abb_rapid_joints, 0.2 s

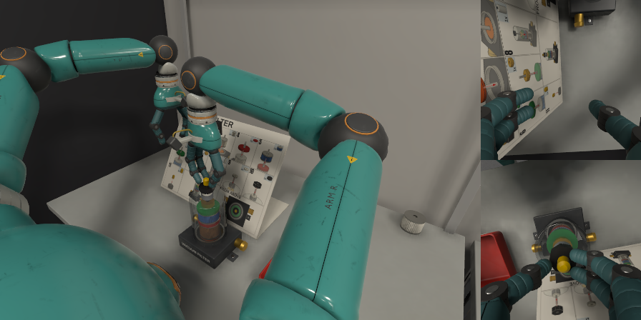R joints 125 32 -67 91 107 -99 15, 411 61 217, 0 1 -100, 28 96 1, 20, tips 0 -19 145, 12 18 147, -12 18 147. L joints 137 72 -102 85 -62 92 -156, 530 265 236, -1 0 -100, -97 24 1, 64, tips 0 41 145, 12 -39 147, -12 -40 147. Torso joints 429. Base. Camera 0 -261 563, 76 43 -50, 49 -87 0
T_ROB_R: MoveAbsJ [124.8,32.3,-66.8,91.1,107.2,-99.4,15.1], vmax, fine, tool0;
T_ROB_R: g_MoveTo 20.2;
T_ROB_R: Set_thumb [0.0,-19.1,145.3];
T_ROB_R: Set_index [11.5,18.2,146.8];
T_ROB_R: Set_middle [-11.5,18.2,146.8];
T_ROB_L: MoveAbsJ [136.9,71.9,-102.5,84.8,-61.7,92.3,-156.5], vmax, fine, tool0;
T_ROB_L: g_MoveTo 63.6;
T_ROB_L: Set_thumb [0.0,41.2,145.3];
T_ROB_L: Set_index [11.5,-39.5,146.9];
T_ROB_L: Set_middle [-11.5,-39.5,146.9];
Set_torso [428.7];
Set_base [0.0,0.0,0.0];

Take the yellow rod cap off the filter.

T_ROB_R: g_MoveTo 11.7;
T_ROB_R: Set_thumb [0.0,-14.1,145.3];
T_ROB_R: Set_index [11.5,13.2,146.8];
T_ROB_R: Set_middle [-11.5,13.2,146.8];
T_ROB_L: g_MoveTo 63.4;
T_ROB_L: Set_thumb [0.0,41.5,145.3];
T_ROB_L: Set_index [11.5,-39.9,146.9];
T_ROB_L: Set_middle [-11.5,-39.9,146.9];
Set_base [0.0,-0.1,0.0];
